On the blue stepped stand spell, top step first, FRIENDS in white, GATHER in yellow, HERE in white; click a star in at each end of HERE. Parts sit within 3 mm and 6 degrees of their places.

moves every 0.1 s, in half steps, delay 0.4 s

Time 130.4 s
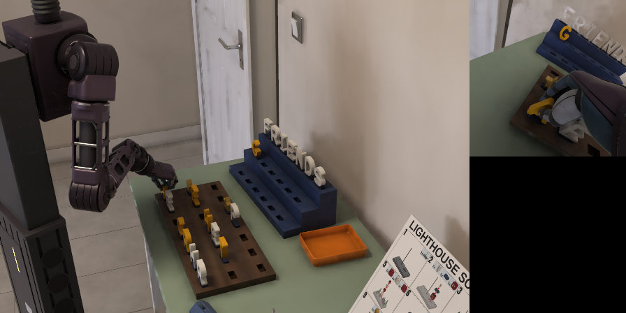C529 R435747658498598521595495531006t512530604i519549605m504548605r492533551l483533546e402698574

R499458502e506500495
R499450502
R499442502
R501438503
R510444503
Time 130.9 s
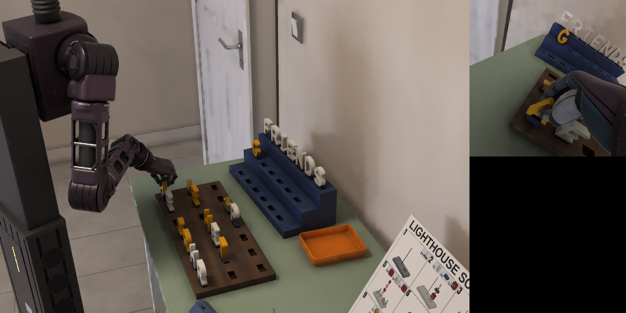C529 R435742658498598521595495531006t512530604i519549605m504548605r492534549l482533544e402698574

R519454506
R536468511500498500500
R551482516e546508521
R569490520
R579496521500498500500t501519493r500501499l500501499
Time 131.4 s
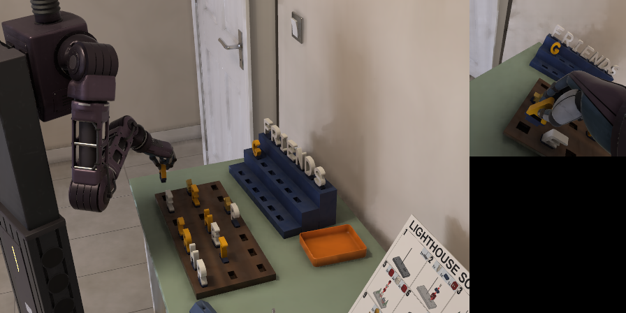C529 R435729658498598522595495531006t512530604i519549605m504548605r492534548l482534544e402698574

R587500523
R590502526501496498500
R592502529
R592502527500498500500e571490529
R592502527500498500500
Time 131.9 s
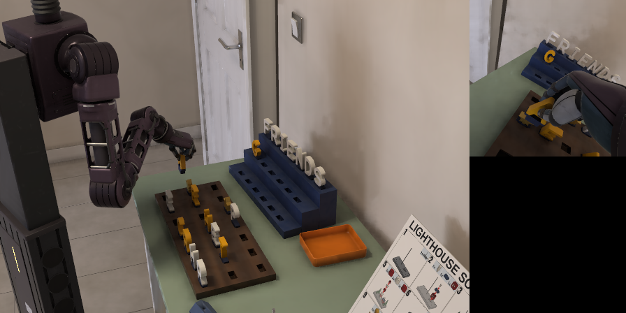C529 R452724662497598521594495533006t512530604i519549605m504548605r492535547l482534543e414700580

R590502526500496500500
R590500526
R590500526501498498500
R584498525501498498500
R579498523
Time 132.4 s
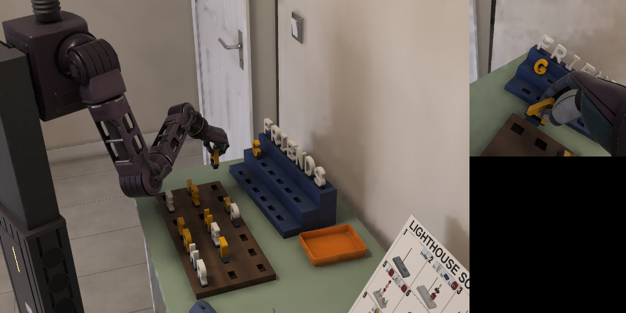C529 R476725669497598521593495536005t511530604i519548605m504548605r492535547l482535543e431698588

R570500524
R561500526
R551500525
R542504520500498500500
R529512513
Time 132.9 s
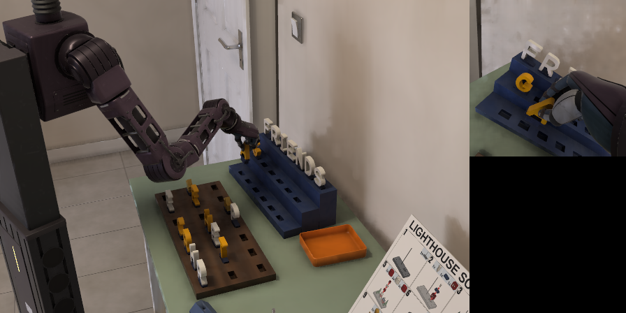C529 R499725675497598521593495537005t511531604i519548605m504548605r492535547l482535543e446693597

R518518508501500498500
R507520504
R500516500
hold
hold
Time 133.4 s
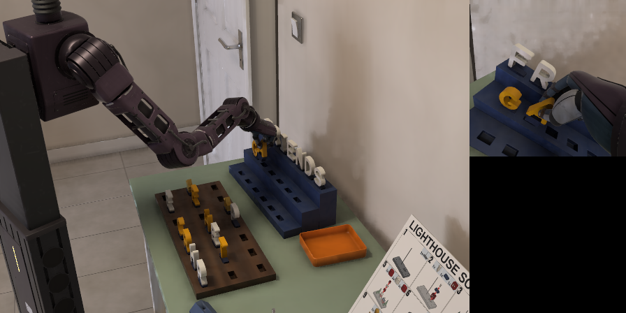C529 R511727680496598521592495538005t511531604i519548605m504548605r492535547l482535543e453688605

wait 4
R496498501
hold
hold
hold
R497500501501500496500
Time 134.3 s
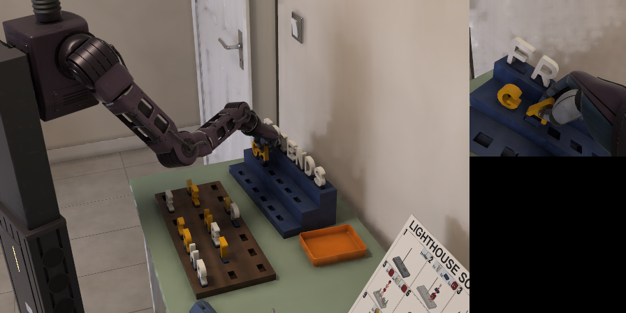C529 R512730680497598521592495538005t511531604i519548605m504548605r492535547l482535543e453688606

R496504501502502488500
R494508500502502486500
R494508500
R496506501501500496500t503519492m501491496r499501500
R497506501
R498508499
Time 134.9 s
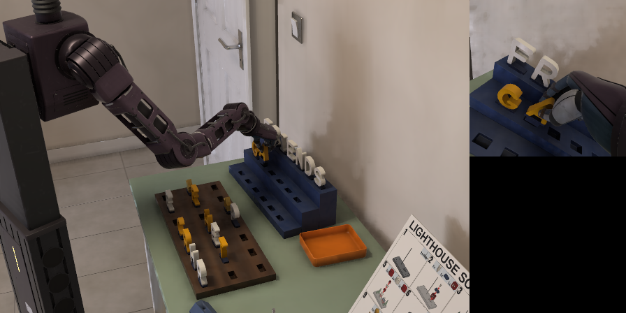C529 R512730680500598522592491537005t511531604i519548605m504548605r492535547l482535543e452689605

R498498499
hold
hold
hold
hold
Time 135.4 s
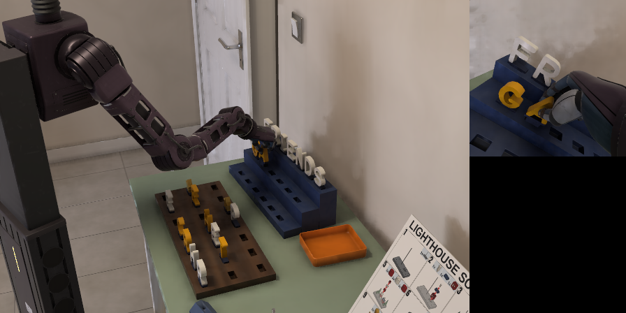C529 R511732680505597523592486537005t512531604i519548605m506549605r491536547l482535543e450690605

hold
hold
R497496501
R497494501501506496500t503517493m498490495
R497494501500510494500
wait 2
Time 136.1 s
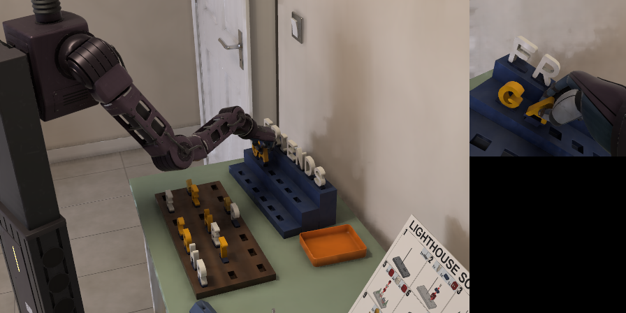C529 R511732680505597523592487537005t512531604i519548605m506549605r491536547l482535543e450690605

R498500499501500498500
hold
hold
R497498501
R497498503500498500500
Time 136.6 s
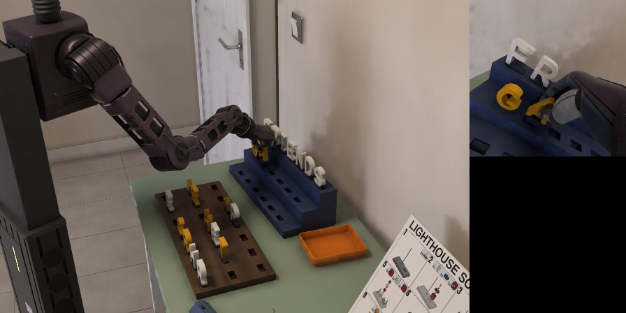C529 R511731680508597523593484533005t512531604i519548605m504549605r491536547l482535543e448691606

R497498503501494498500
R497502501
R497504501
R497504501
R497504501
R498506499
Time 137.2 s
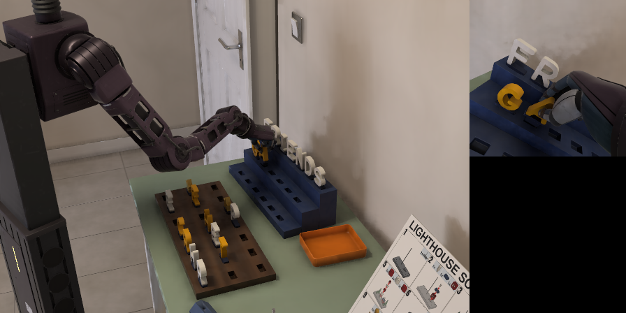C529 R511731680509597523592483535005t512531604i519548605m504549605r491536547l482535543e448691605

R498510499
R497498501
hold
hold
hold
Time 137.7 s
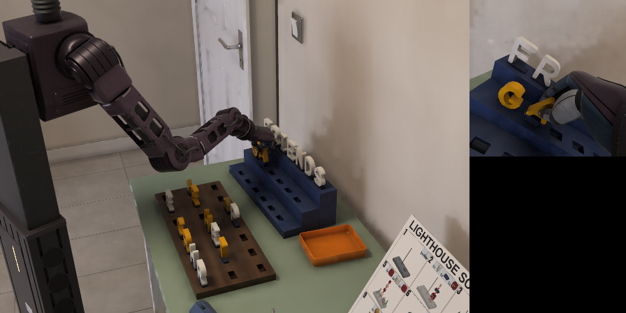C529 R511732680509597524592483535005t512531604i519548605m504549605r491536547l482535543e448691605

hold
hold
hold
R500500500
hold
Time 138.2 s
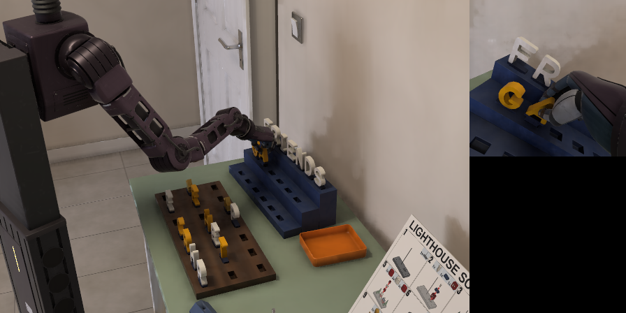C529 R511732680509597523592483535005t512531604i519548605m504549605r491536547l482535543e448691605

R499500497
hold
R499500497
hold
R498502499
R497504501
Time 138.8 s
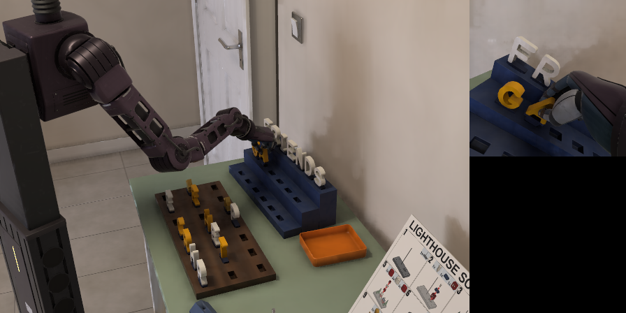C529 R511732680509597524592483535005t512531604i519548605m504549605r491536547l482535543e448691605

R497506501
R497508501
R497508501
R497508501
R497506501
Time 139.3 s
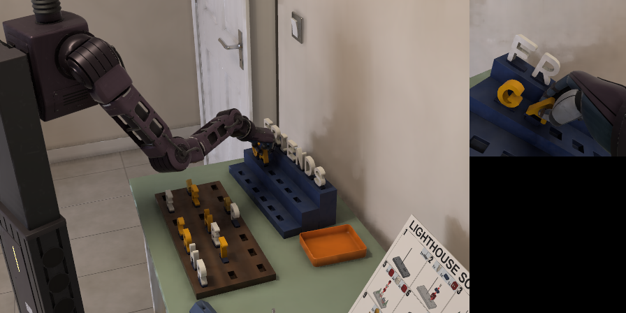C529 R511733680509597524592483535005t512531604i519548605m504548605r491536547l482535543e448691605

R497504501
R497502501
hold
hold
hold
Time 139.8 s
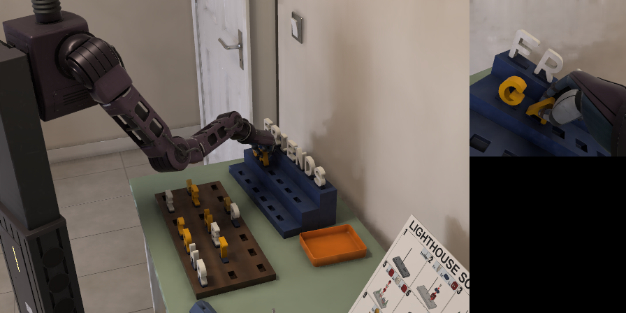C529 R511735680509597523592483535005t512531604i519548605m504548605r491536547l482535543e448691605

hold
R498502499
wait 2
Rt502510496i499493497m500494497
Rt500502500i500499500m500499500
Rt500498500i500502500m500502500
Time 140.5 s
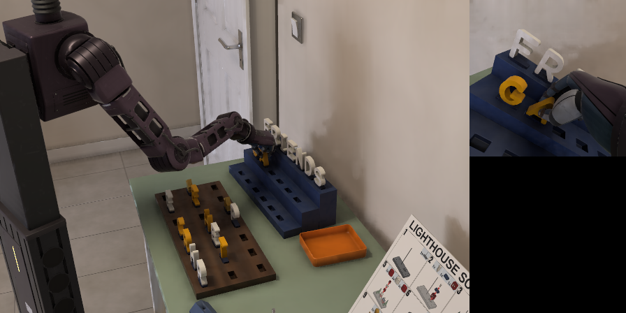C529 R511735680509597524592483535005t512531604i519548605m504548605r491536547l482535543e448691605

Rt500496500i500504500m500504500
Rt500492500i500508500m500508500r500499501l500500501
Rt500491500i500509500m500509500r500499504l501498502
Ri500506500m501506500r500499503l500499503
Rt500497500r500499506l501498504
R499498502l500499505
Ri501500500m501503500
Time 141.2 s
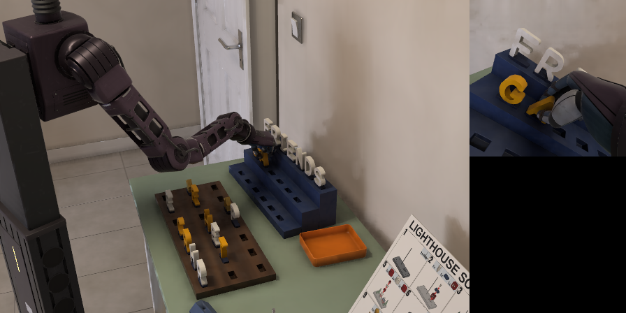C529 R511735680509597523592483535014t512527604i519553605m504553605r491536547l482535543e448691605

Rr500500502
Rm501503501
Rm500504501
hold
Rm500504501
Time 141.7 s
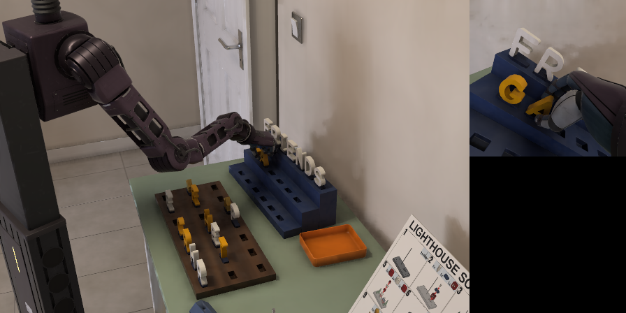C529 R511735680509597523592483535025t512520604i519559605m505557605r491534554l482532549e448691605

R499496502
R499486502
R499472502m500504501
R498458499m500504501
R497452497498500499500m500499500
R496452492
R493458481m500497499
R490470465
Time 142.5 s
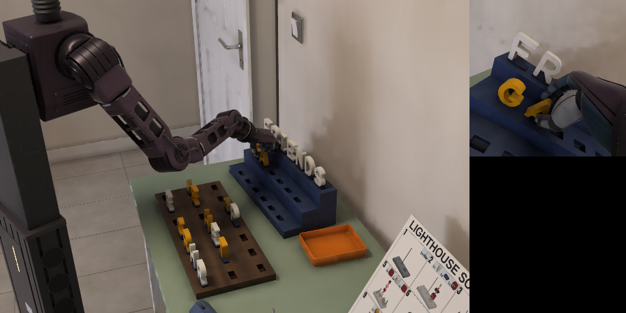C529 R511732680509597524592483535027t512520604i520558605m506560605r491534555l482532549e448691605

R485482449497500501500m500499500
R479494435496500501500
R474502424496502501500
R472506418496502501500e482504419
R469508413493502502500
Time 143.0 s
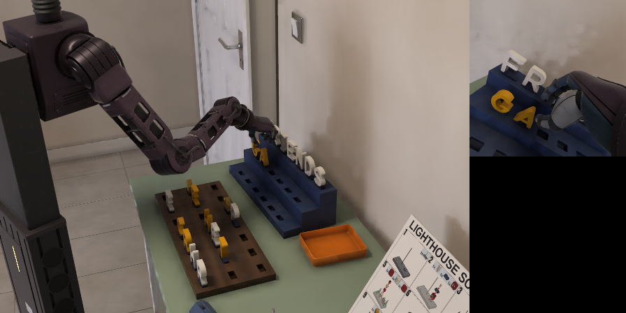C529 R510722677509597523592483535026t512520604i520558605m505559605r491534555l482532549e449691600

R468510410493502502500
R468510410493502502500
R470512411493502502500
R471514411493502502500
R472516409493502502500
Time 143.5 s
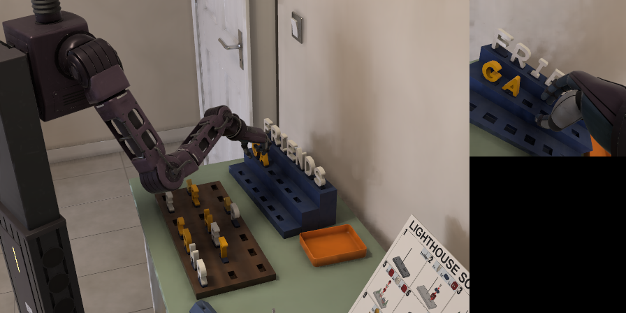C529 R504722656509598519593485535026t512520604i520558605m505559605r491534555l482532549e444693581

R473514412493502502500
R472512416493502502500
R470510415491502501500e470460428
R472512416491502501500
R473512412493502502500
